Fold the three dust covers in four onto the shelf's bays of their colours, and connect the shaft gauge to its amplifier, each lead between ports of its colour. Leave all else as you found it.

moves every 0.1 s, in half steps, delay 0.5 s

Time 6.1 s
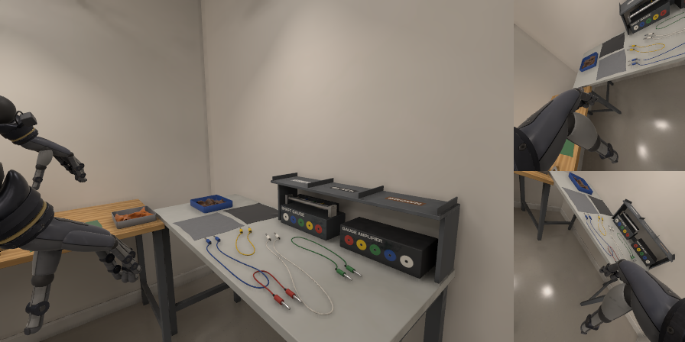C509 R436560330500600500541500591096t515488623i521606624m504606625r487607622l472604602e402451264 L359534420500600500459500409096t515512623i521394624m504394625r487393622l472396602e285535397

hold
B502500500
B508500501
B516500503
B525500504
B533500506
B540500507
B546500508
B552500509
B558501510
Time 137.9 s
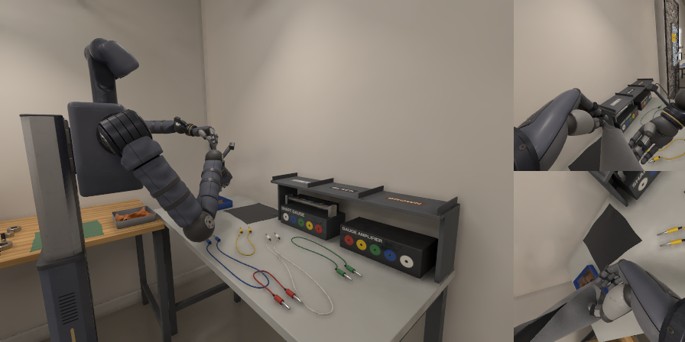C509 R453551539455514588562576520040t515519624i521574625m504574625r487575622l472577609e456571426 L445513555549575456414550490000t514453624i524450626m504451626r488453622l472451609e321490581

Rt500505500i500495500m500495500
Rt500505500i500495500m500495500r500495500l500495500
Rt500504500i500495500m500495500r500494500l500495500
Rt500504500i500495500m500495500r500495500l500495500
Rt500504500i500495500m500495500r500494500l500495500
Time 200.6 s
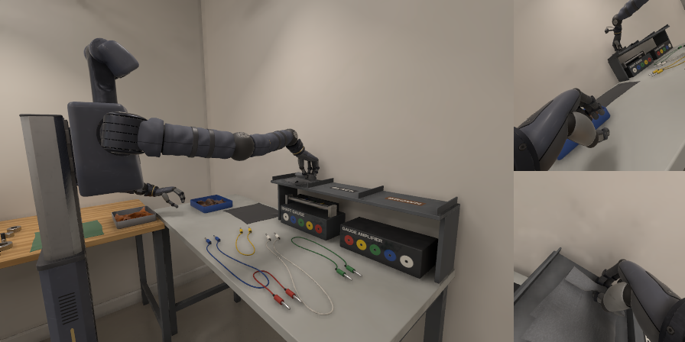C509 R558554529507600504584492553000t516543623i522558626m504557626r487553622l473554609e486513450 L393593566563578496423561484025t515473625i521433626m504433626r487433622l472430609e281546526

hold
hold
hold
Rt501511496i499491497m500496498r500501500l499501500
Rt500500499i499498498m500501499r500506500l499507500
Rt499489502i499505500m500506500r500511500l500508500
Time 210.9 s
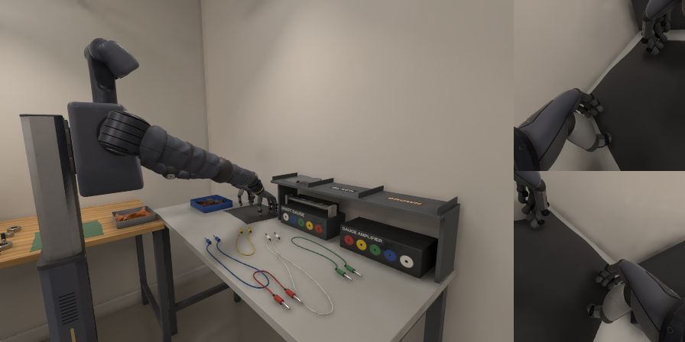C509 R509607556500600500576500565046t515516624i521577625m504578625r488578622l472580609e466535466 L481606599500600500406499466045t515483625i521423626m504422626r487422622l472421609e387547559

hold
hold
hold
Rt500506500i500494500m500494500r500494500l500495500 Lt501493500i500507500m500506500r500506500l500505500
Rt500513500i500488500m500488500r500488500l500488500 Lt501487500i500513500m500512500r500512500l500511500
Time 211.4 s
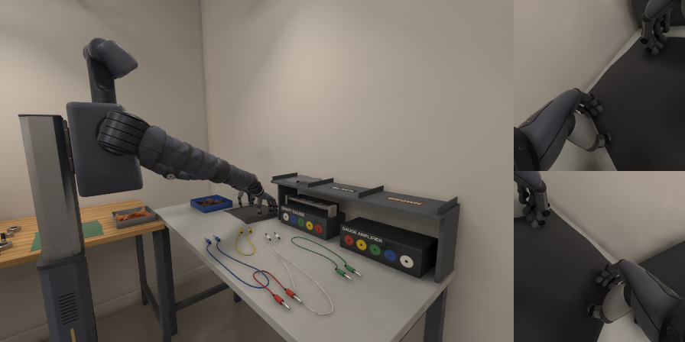C509 R509608556500600500576500565046t515516624i521577625m504577625r488578622l472580609e464536468 L481608599500600500406500466045t515483625i521423626m504423625r487422622l472421609e387548558

Ri500488500m500488500r500488500 Li500513500m500512500r500513500l500511500
Rt500511500r500495500 Lt500493500i500507500m500505500r500506500
Rt500504500i500495500m500495500r500495500l500495500 Lt500495500i500505500m500505500r500505500l500505500
Rt500504500 Lt500498499i500504499m500501500r500507500l500508500
Rt501502500i500499500m500499500r500493500l500493500 Lt500493498i500507498m500503499r500508500
Rt501507498i500496499m500498499r500494500 Lt501489497i499509498m500504499r500506499l500506500
Rt501511497i500494498m500497499r500495500l501495500
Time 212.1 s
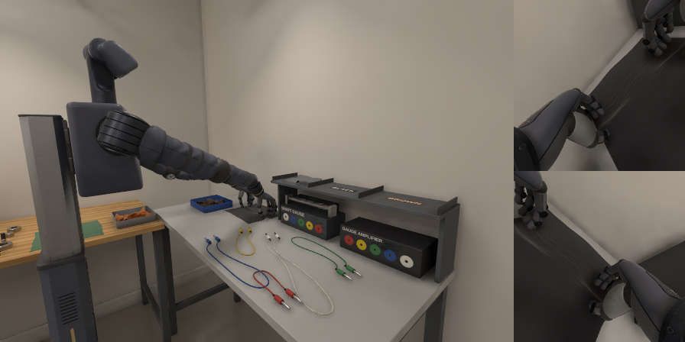C509 R508608556500600500576500565024t515526624i521566625m504566625r488566622l472569609e464536468 L481608598500600500406500466023t515473625i521434626m504434626r487434622l472431609e387548558

hold
Rt501510497i500495498m500497499 Lt500493498i500505498m500503499r500502500l501502500
Rt501513496i499493498m500497499 Lt501489496i500507497m500504499
Rl500499500 Lt501489496i500508497r500502500l500502500
Rm500497499r500499500 Lm500503499
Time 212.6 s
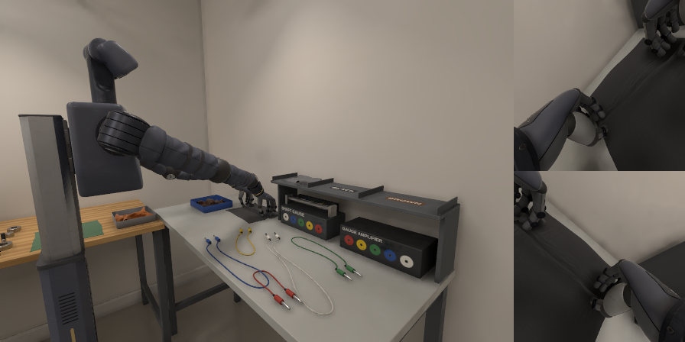C509 R508608556500600500576500565013t515533624i521561625m504562625r488558622l472561609e464536468 L481608598500600500406500466007t516463623i521443625m504439625r487443622l472441610e387548558

Rt500509496i500494498m500496499r500498500l500498500 Lt501490496r500502500l500501500
Ri500493498 Li499509497l500501500
Rt500510496 Lt501489496l500501500
Lm500502500
R500502497r500499500l500499500 L499500501i499509497r500501500l500501500
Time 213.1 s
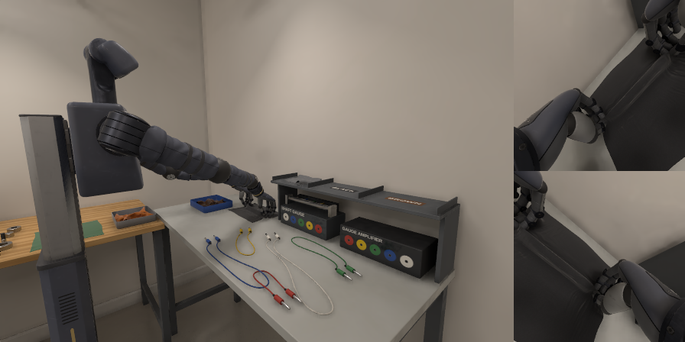C509 R508608556500600500576500565000t517542622i520556624m504559624r488556622l473558609e464536468 L482608598500600500406500466000t516458621i521445624m504444624r487446621l472444610e387548558

R500494497t500511496i500493498m500497499 L497492503i499510497l500501500
R500484497i500492498r500499500 L496482501t501488496m500503499r500501500l500501500
R500474497m500497500r500499500l500499500 L496472498r500501500l500501500
R496470496t500512495m500496499r500499500 L495470494t501487495i500511496r500501500l500502500
R495470494i499491497r500498500l500499500 L493470493i500512496m500503499r500502500
R492472494500498500500m500496499l500499500 L491472492500498500500
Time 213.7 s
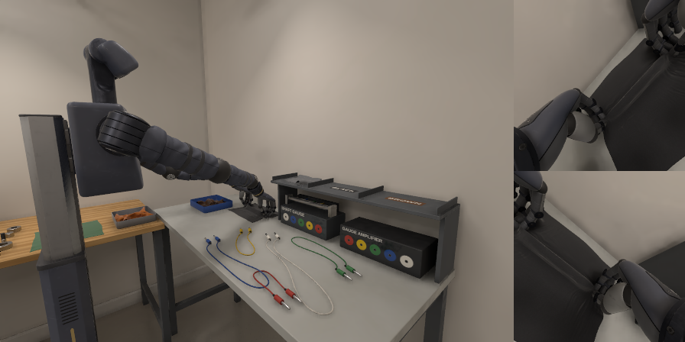C509 R508608556500600500576500565000t517542622i521556624m504557624r488554622l473556609e465536467 L481608598500600500406500466000t516458622i521445625m504445624r487448621l472445610e387548558

R491472492l500499500 L489474491t501487495
R489472491500498500500t501513495 L488476489500498500500m500503499l501501500
R486472491l500499500 L485476489500498500500
R484474488499498501500i500491497e520490480 L484476488t501486494i498512495r500501500
R484476488499496501500t501514495m501496499r500499500e520488477 L481478488500498500500
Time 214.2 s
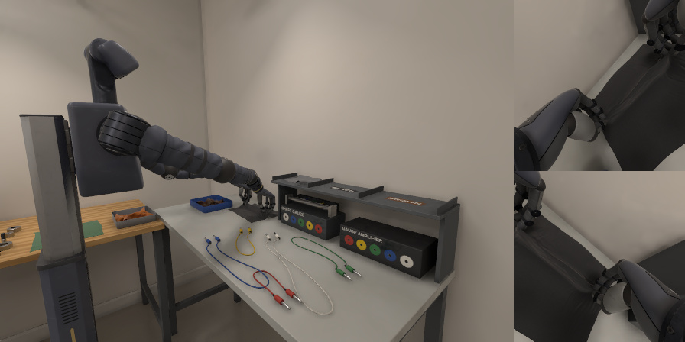C509 R508601555500600500576500565000t516542622i521556625m504556624r488552622l473555609e471535462 L480601598500600500406500465000t516457622i522445625m504446624r487449621l472448610e382548561

R485480486i499490496l500499500 L482478489
R485484486 L482482489499498501500
R491488490t500515494i499489496m500495498r500499500l500499500 L486486491
R496494496 L493494495
R499500499 L497498500500500500500
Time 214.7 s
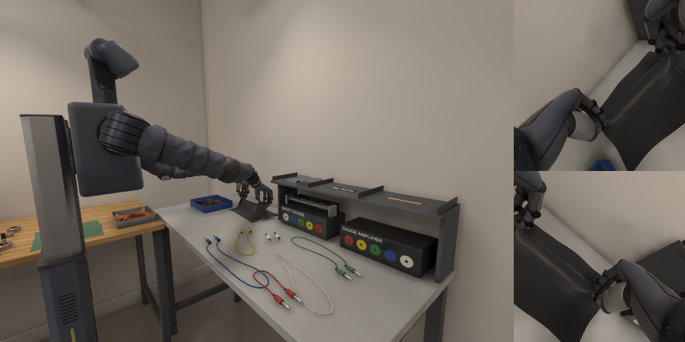C509 R504594552500600499575500566000t517542622i521556625m504555625r488552622l472553609e476533456 L476594595500600500407500464000t516457622i521445626m504447624r487451621l473449610e376550563

R500500500500498500500l500499500
R500500500
L500500500
hold
R497496497 L497494497
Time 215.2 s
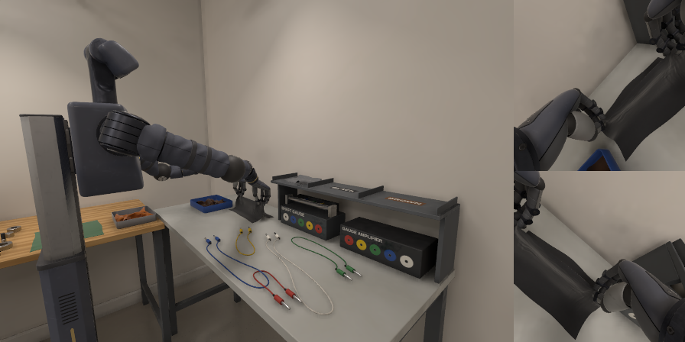C509 R501591550500600499575500567000t517542623i521556625m504555625r488550622l472552609e478532453 L473591592500600500407500463000t515457622i521445626m504447624r487451621l473449610e373550564

R489484494500500503500 L488484492500498503500
R481474488498498504500 L480474486
R477468483 L477470480499498501500
R477466480497498503500 L474468477497498503500
R474466477497498503500 L473468479497498505500e481490514
R472470477497498503500 L472470477497498505500
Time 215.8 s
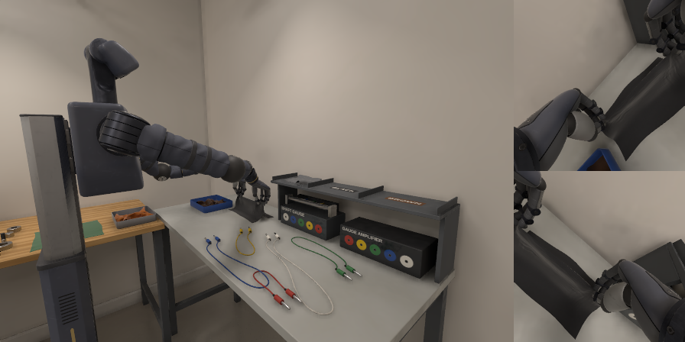C509 R501591550500600499574501567000t517542623i521556625m504555625r488550622l472551609e479532452 L472590592499600500407499462000t515457622i521445626m504447624r487451621l473449610e372550564

R470470476496496504500 L470472476498498504500
R470470476496496504500 L470474473498498504500
R468472473496498504500e512486484 L468474473498498504500
R466478471496498504500e512486484 L468476473497496505500
R465482472496496504500 L465482472497496508500
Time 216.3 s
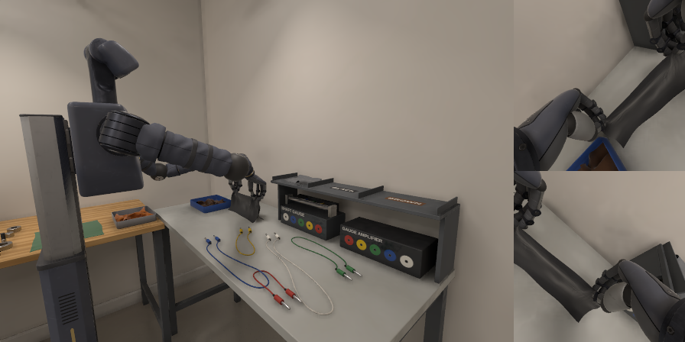C509 R494582545497600498573504569000t517542623i521556625m504555625r488550622l472551609e483530447 L466582587496600498408496460000t515457622i521445626m504447624r487451621l473449610e366549567

R462488472494496505500 L462490472497498508500
R461492471494498508500 L458492471497498508500
R459494469493498507500 L456492469494498508500
R458492468493498507500 L458490465494500508500
R457492466493498507500 L458492465495498510500
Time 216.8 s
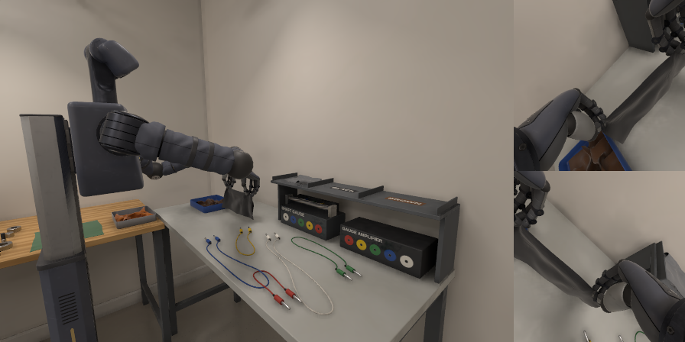C509 R486575538494600494571508570000t517542623i521556625m504555625r488550622l472551609e486527442 L457575580493600497410492458000t515457622i521445626m504447624r487451621l473449610e361549569

R457494466491498508500 L455494465495498510500
R455498468491498508500 L453498465495498510500
R455500468493498507500e503500492 L454500466495498510500
R457500466493498507500e503498492 L457498466497500508500
R461498468493498507500 L458498468497500508500
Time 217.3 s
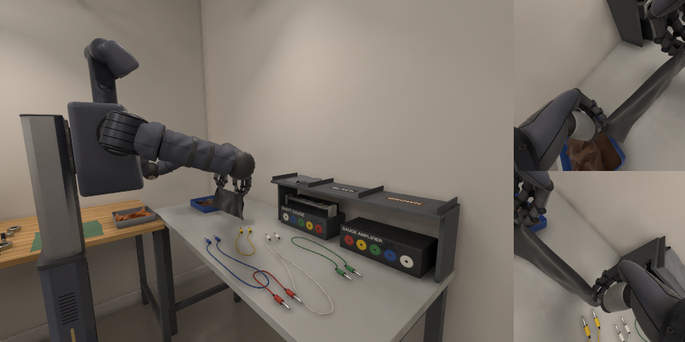C509 R475573529489599488568516571000t517542623i521556625m504555625r488550622l472551609e487528439 L445573571485599493411484457000t515457622i521445626m504447624r487451621l473449610e355549570

R461500471494500508500 L458498468495500510500
R461502471493500507500 L459500466495500510500
R462504472494500505500 L462502469497500508500
R462504472494500505500 L465506472495500507500
R465504472494500505500 L466508474495500507500e481496503
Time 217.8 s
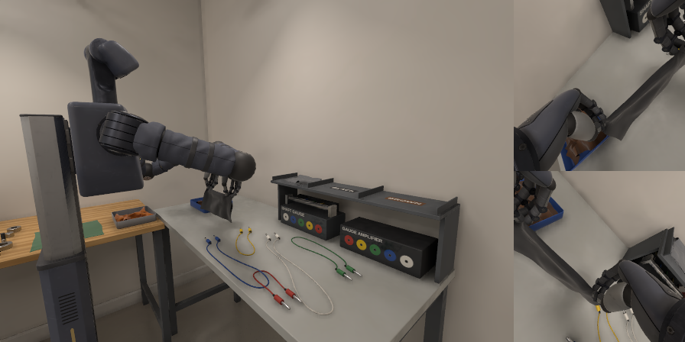C509 R463572520483597481566525571000t517542623i521556625m504555625r488550622l472551609e487529437 L433572562478597489413475456000t515457622i521445626m504447624r487451621l473449610e348550570

R466504474494500505500 L467506475497500508500e481484512
R470506476494500505500 L467506475497500508500e479480513
R473506479494500505500 L470506478497500505500
R481504482 L477506483497500503500
R491502490 L488502492
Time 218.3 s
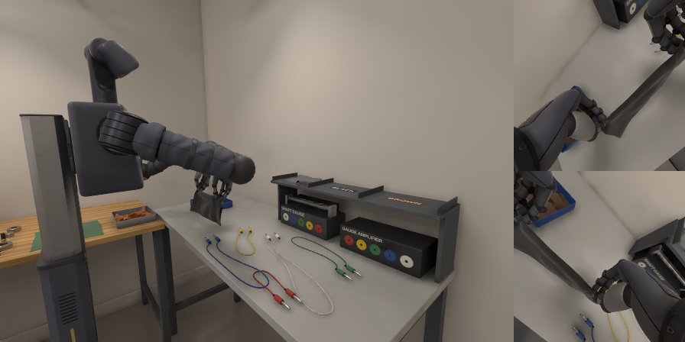C509 R452573512478595476564533569000t517542623i521556625m504555625r488550622l472551609e487531436 L422573553471595485416468457000t515457622i521445626m504447624r487451621l473449610e343550570

R497502497499500501500 L497500497
L500500500
hold
hold
hold
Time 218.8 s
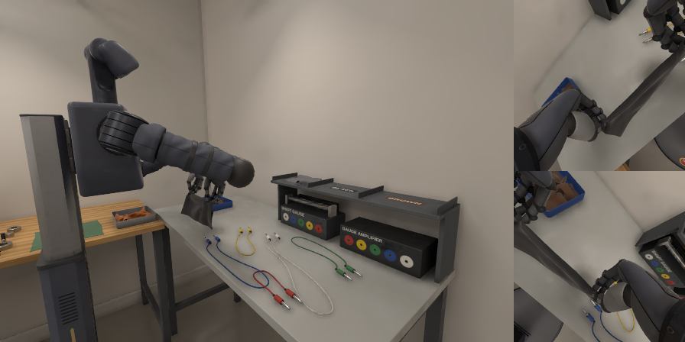C509 R445574506475593473563537568000t517542623i521556625m504555625r488550622l472551609e486533436 L415574548467593483417463458000t515457622i521445626m504447624r487451621l473449610e338547571

hold
hold
hold
hold
hold
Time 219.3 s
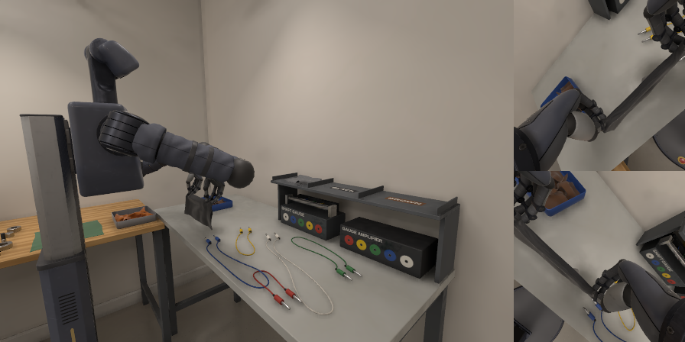C509 R445574506474592472563538568000t517542623i521556625m504555625r488550622l472551609e486533436 L414574548467593483417463458000t515457622i521445626m504447624r487451621l473449610e338547571

hold
hold
hold
hold
hold
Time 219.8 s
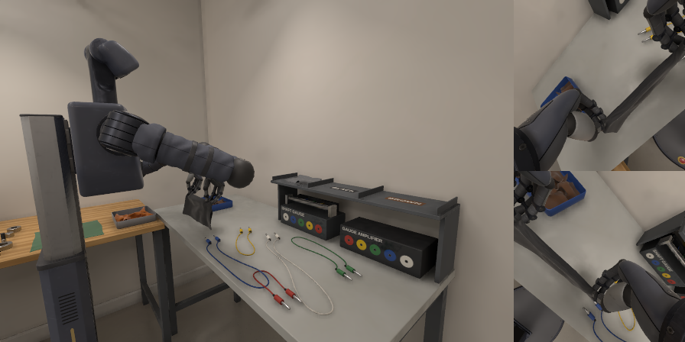C509 R445574506474592472563538568000t517542623i521556625m504555625r488550622l472551609e486533436 L415574548467593483417463458000t515457622i521445626m504447624r487451621l473449610e338547571

hold
hold
R489508497501500504500 L489510497496500501500
R479516495501500507500 L481518493493498501500
R479520495502502509500 L480522496490498501500
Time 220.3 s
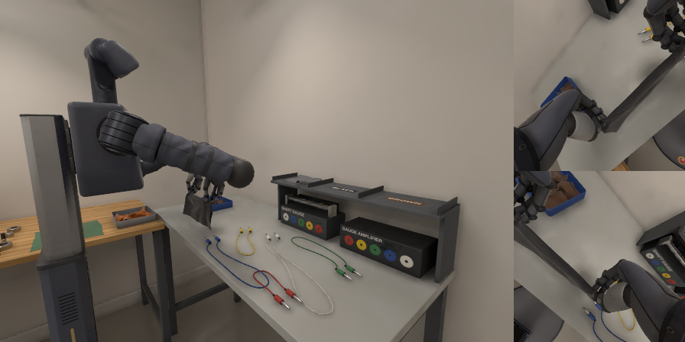C509 R445574506474592472563538568000t517542623i521556625m504555625r488550622l472551609e486533436 L415574548467593483417463458000t515457622i521445626m504447624r487451621l473449610e338547571

R487520498504502510500 L486522502490498501500
R500524503501502510500 L497522505491498502500
R509526508497500508500 L511522509494500505500
R519524515497500508500 L520522514494500505500
R526522520495500507500e500498503 L526520520494500505500
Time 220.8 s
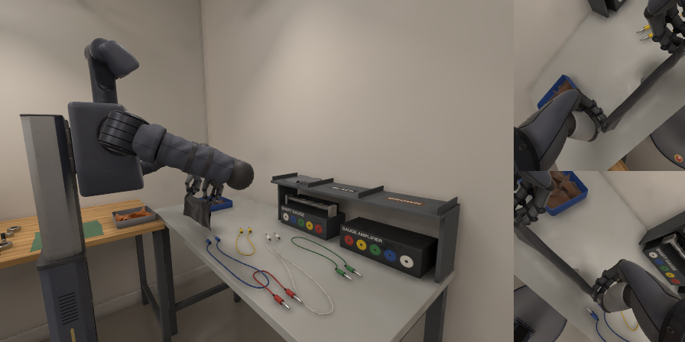C509 R442576506471592472562540568000t517542623i521556625m504555625r488550622l472551609e485536435 L412577547467592479418461459000t515457622i521445626m504447624r487451621l473449610e334547570

R528518523e501494507 L527518521
R528516526e500496508 L530514522
R528514523 L531514520
R531512520 L531514520
R530512522 L529514520
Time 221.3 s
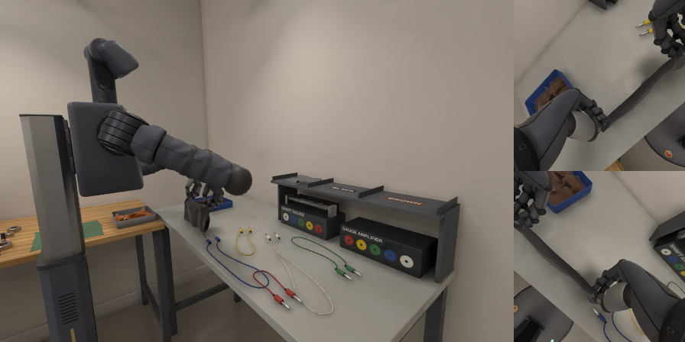C509 R444583508463588472559546567000t517542623i521556625m504555625r488550622l472551609e484538433 L414583549463589472420455461000t515457622i521445626m504447624r487451621l473449610e336549569

R528512523 L529516520
R526516520 L527518521
R526522517 L524520521
R523524517 L523522520
R522524515 L523524520
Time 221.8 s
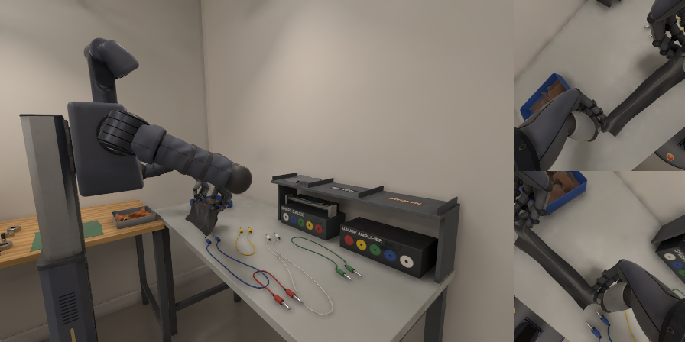C509 R452587514462588471558547566000t517542623i521556625m504555625r488550622l472551609e484538436 L422587555462588472420454462000t515457622i521445626m504447624r487451621l473449610e343551569

R520526517 L522524518
R522526518 L522522518
R523524517 L522522518
R522522515 L522524515
R520522514 L520522514
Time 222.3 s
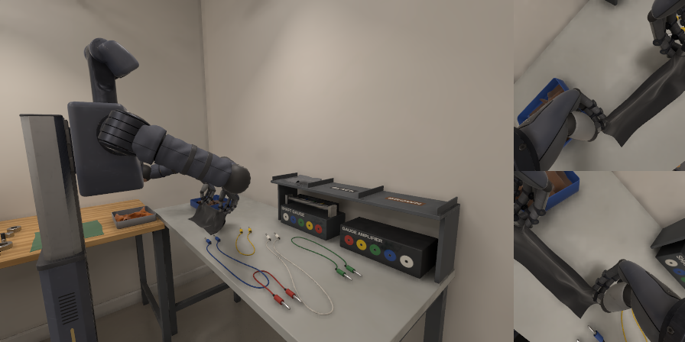C509 R459592519462588471558547566000t517542623i521556625m504555625r488550622l472551609e482539438 L429592560462588472420454462000t515457622i521445626m504447624r487451621l473449610e348552568

R520522514 L520520514
R519522512 L519520515
R516520509 L515520514
R514518509 L512520511
R512514511 L511516509t501489496i500511496
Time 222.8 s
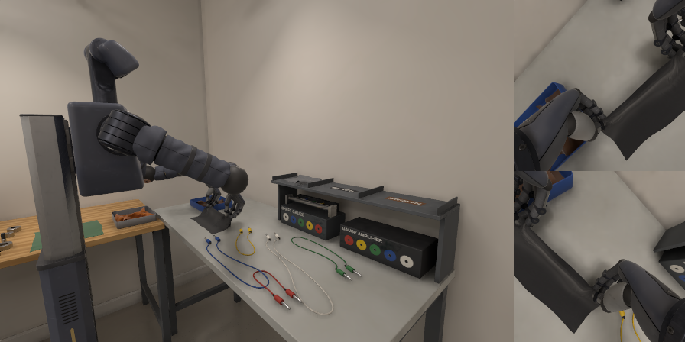C509 R464598524462588471558547566000t517542623i521556625m504555625r488550622l472551609e480540442 L434599565462588472420454462000t515457622i521445626m504447624r487451621l473449610e353553567

R508508506 L507508507t501495498i500508497m500501500
Lt500497499i500507498m500500501l499500500
Lt500497499
L500500497
Lt500496499l499501500
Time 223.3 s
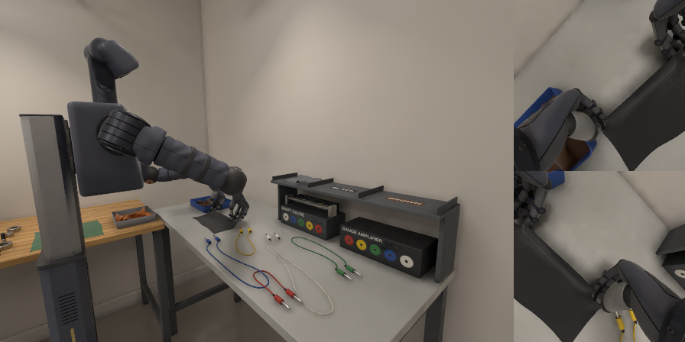C509 R469604527462588471558547566000t517542623i521556625m504555625r488550622l472551609e478541444 L439604568463588472420454462000t515457622i521445626m504447624r487451621l474449609e358554565

Li499507498r500501500
hold
Rt500512495i499490496m500496498r500501500l500502500 Lt500497499i499505498r500499500l500499500
Rt499502498i500499498m500503499r499508500l499508500 Lt500504500i500498499m500494500r500491501l498491501
Rt499489501i500508500m500510500r500516501l500515500 Lt500512501i500490499m500489500r500487501l499484501
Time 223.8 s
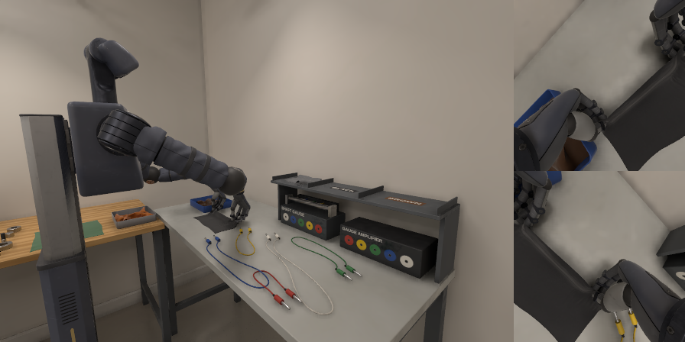C509 R470605527462588471559547566000t517542623i521556625m504555625r488550622l472551609e478541445 L440605569463588472420454462000t515458623i522445626m504447625r487451621l472449609e358554565

Rt499485502i500511500m500511500r500511500l501511500 Lt500514502i500487500m500488501r500484501l500482500
Rt499485502r501508499l501509500 Lt500511501i500490500r500490499l501489499
Rt499493501r500504499l500505500 Lr500494499
Lm500499500
hold
hold
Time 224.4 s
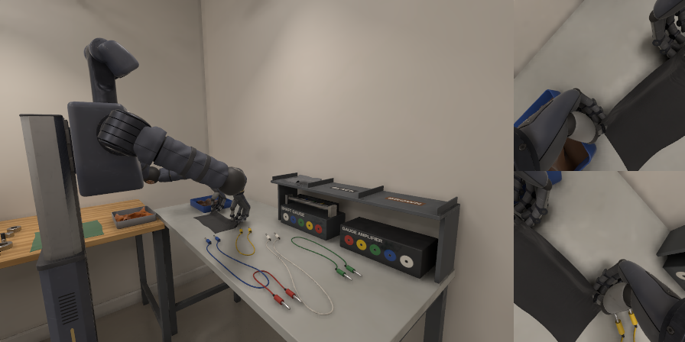C509 R470605527462588471559547566014t516534623i521562625m504563625r487563622l472564609e478541445 L440605569463588472420454462016t515468624i521437625m504437625r487439622l471435610e358554565

hold
R508492506506500495500 L510494505504500496500
R515486511511500488500 L519486507509500489500
R514478509512500484500 L515476505512500484500
R505472506512498484500e515486487 L505470503514500482500
R497462500512498484500e518484481 L496458501515500481500
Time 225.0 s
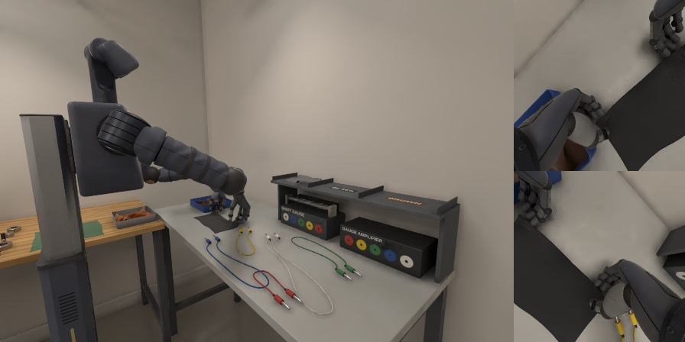C509 R470605527462588471559547566025t515527624i521567625m504567625r487567621l472569609e478541445 L440605569463588472420454462025t515473624i521433625m504434626r487433621l472430609e358554565

R492456497515498484500e517486480 L490446501514500480500
R490456498515496484500 L487444501515500478500
R490462498514494482500 L484450500515500478500
R490472498511488488500 L479462500513504478500
R489482497507480493500 L473470503511508479500
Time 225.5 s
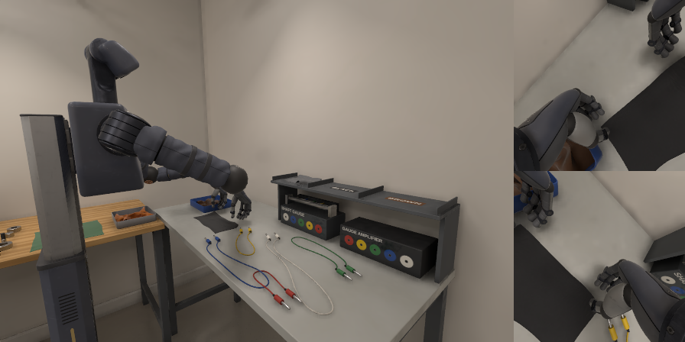C509 R472598530475595481563531571025t515527624i521567625m504567625r487567621l472569609e481539441 L443598571475595482415470457025t515473624i521433625m504433626r487433621l472430609e354554566

R486486496504476496500 L461478505510510478500
R482486495503474495500 L454482506510510478500
R478486496505476493500 L444484507510510481500
R478488493506478495500 L439486509510510481500
R481490493504478496500 L436490509510510481500
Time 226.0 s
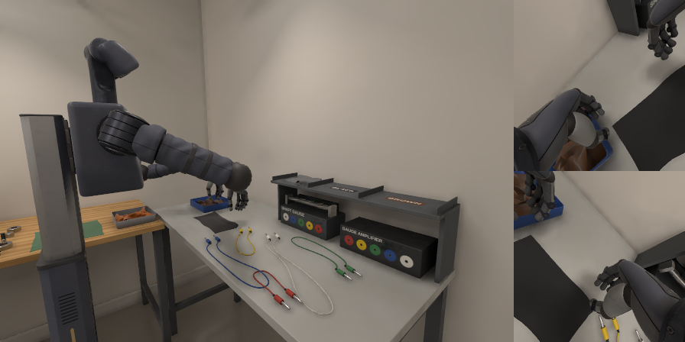C509 R470590529488599490559515579025t515527624i521567625m504567625r487567621l472569609e484536436 L438586571495600495410494457025t515473624i521433625m504433626r487433621l472430609e339551569

R481494493504480496500 L439492509508508482500
R479496495503482497500 L439494509507506483500
R482500495503484497500 L444496509506506486500
R489500497 L467498502503506492500
hold
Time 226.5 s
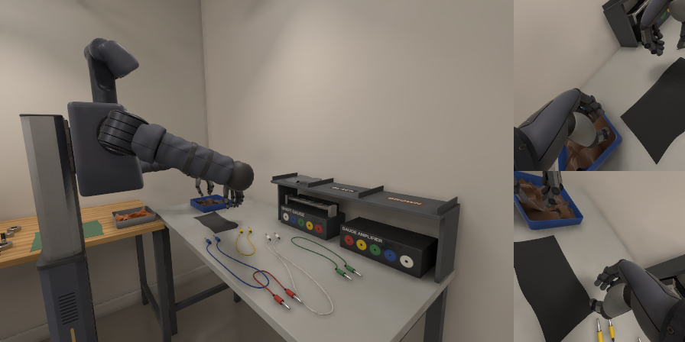C509 R465586528495600493541509591025t515527624i521567625m504567625r487567621l472569609e486535433 L424582574514599505407515466025t515473624i521433625m504433626r487433621l472430609e314539568

L500500500
hold
hold
R491500505501490501500t500496500i500504500m500504500r500505500l500505500 L492502500500500497500e494482502
R485502510503482500500t500487500i500512500m500513500r500512500l501512500 L486506499500502494500
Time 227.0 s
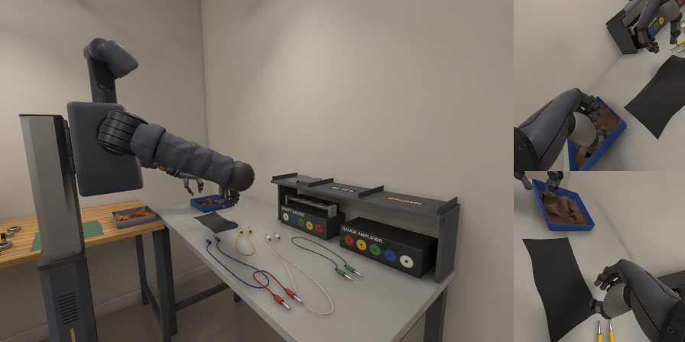C509 R461586527498600495531506595025t515527624i521567625m504567625r487567621l472569609e486535432 L414581575525597508408526472025t515473624i521433625m504433626r487433621l472430609e301523568

R484504515503478500500t500480500i500520500m500516500r500515501l499520499e502492509 L482508498499502493500
R484506515503476500500t500475500i500524500m500520501r500520501l500520498 L479510497499502490500
R482508513503472500500t500479500m500521500r500517500l500516496 L479512495499502490500
R479512513503470500500i500511500r500516499l501508497 L478512496500504492500
R478514514504470499500i500505500l500505498 L479512495499504490500
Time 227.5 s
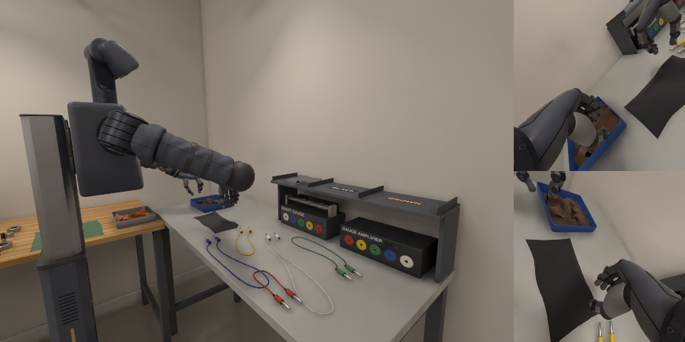C509 R460586528498600495526505596029t515525624i521570625m504569625r487570621l472572610e486535432 L413581576526596508408527472025t515473624i521433625m504433626r487433621l472430609e301521568

R478516514504470499500 L476512494501504489500
R479518513503470500500l500502499 L476512494501502489500
R479518513503468500500 L476512494499502490500
R481518512503468500500 L478510496499504490500
R482520510501468501500 L476510494500506492500
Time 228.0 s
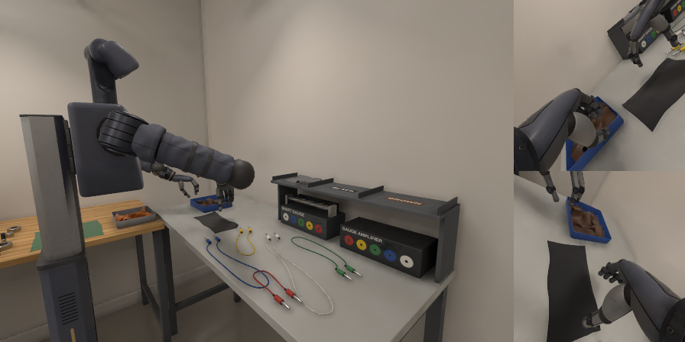C509 R455589532500600498499502600089t515494625i521598625m504599625r487599622l472598606e486534435 L407584574535593506410536475025t515473624i521433625m504433626r487433621l472430609e294518564

R484522509501470501500 L476512494499506493500
R481524509500470500500 L478512493500504494500
R481524509500472500500e489502523 L481510493500504494500
R481522509500474500500e487504522 L481508493498504494500
R487522506500478500500e488508519 L483508493498504494500
